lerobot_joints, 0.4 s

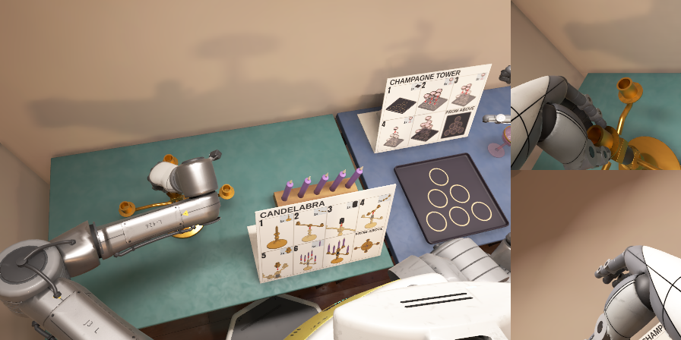R joints -17 36 79 117 -84 62 -138, 317 -594 558, 86 50 -11, 51 -80 30, 104, tips 9 -10 133, 25 112 135, 7 113 135, -11 113 131. L joints 75 47 -86 124 47 -100 128, 598 127 254, 0 0 -100, -84 -55 0, 24, tips 15 -29 134, 26 -69 136, 7 -70 136, -11 -43 71. Torso joints 858. Base. Camera 185 170 1123, 36 -28 -89, -50 -86 7
{"right_j1.pos": -17.2, "right_j2.pos": 36.4, "right_j3.pos": 79.5, "right_j4.pos": 116.5, "right_j5.pos": -83.5, "right_j6.pos": 61.6, "right_j7.pos": -137.8, "right_grip.pos": 100, "right_thumb_x.pos": 8.8, "right_thumb_y.pos": -9.9, "right_thumb_z.pos": 133.1, "right_index_x.pos": 24.9, "right_index_y.pos": 112.2, "right_index_z.pos": 134.9, "right_middle_x.pos": 6.5, "right_middle_y.pos": 112.7, "right_middle_z.pos": 135.3, "right_ring_x.pos": -11.4, "right_ring_y.pos": 113.1, "right_ring_z.pos": 131.3, "left_j1.pos": 75.5, "left_j2.pos": 47.2, "left_j3.pos": -86.2, "left_j4.pos": 124.4, "left_j5.pos": 47.2, "left_j6.pos": -99.6, "left_j7.pos": 127.9, "left_grip.pos": 23, "left_thumb_x.pos": 15.0, "left_thumb_y.pos": -29.2, "left_thumb_z.pos": 134.5, "left_index_x.pos": 26.0, "left_index_y.pos": -68.5, "left_index_z.pos": 136.1, "left_middle_x.pos": 7.0, "left_middle_y.pos": -70.0, "left_middle_z.pos": 135.7, "left_ring_x.pos": -11.1, "left_ring_y.pos": -43.4, "left_ring_z.pos": 71.0, "t1.pos": 858.3, "forward.pos": 0.0, "left.pos": 0.0, "turn_left.pos": 0.0}

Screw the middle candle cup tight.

{"right_j1.pos": -17.2, "right_j2.pos": 36.8, "right_j3.pos": 79.5, "right_j4.pos": 116.4, "right_j5.pos": -83.6, "right_j6.pos": 61.6, "right_j7.pos": -137.6, "right_grip.pos": 100, "right_thumb_x.pos": 8.8, "right_thumb_y.pos": -9.9, "right_thumb_z.pos": 133.1, "right_index_x.pos": 24.9, "right_index_y.pos": 112.2, "right_index_z.pos": 134.9, "right_middle_x.pos": 6.5, "right_middle_y.pos": 112.7, "right_middle_z.pos": 135.4, "right_ring_x.pos": -11.4, "right_ring_y.pos": 113.0, "right_ring_z.pos": 131.4, "left_j1.pos": 74.7, "left_j2.pos": 59.6, "left_j3.pos": -90.3, "left_j4.pos": 127.4, "left_j5.pos": 37.0, "left_j6.pos": -64.8, "left_j7.pos": 88.1, "left_grip.pos": 7, "left_thumb_x.pos": 16.0, "left_thumb_y.pos": -43.4, "left_thumb_z.pos": 130.5, "left_index_x.pos": 24.8, "left_index_y.pos": -65.2, "left_index_z.pos": 133.5, "left_middle_x.pos": 7.0, "left_middle_y.pos": -62.8, "left_middle_z.pos": 132.6, "left_ring_x.pos": -11.1, "left_ring_y.pos": -43.4, "left_ring_z.pos": 68.0, "t1.pos": 856.4, "forward.pos": 0.0, "left.pos": 0.0, "turn_left.pos": 0.0}
